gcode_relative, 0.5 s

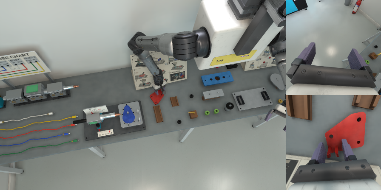R -100 -260 32, 25 8 -96, 32 -95 1, 47. L 372 277 320, 59 -58 -56, -73 -69 -6, 94. Base. Camera 538 -514 1411, -42 8 -91, 21 98 -1

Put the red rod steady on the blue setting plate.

T1 G91 G1 X0.0 Y0.0 Z0.0 A0.0 B0.0 C0.0 S5.6
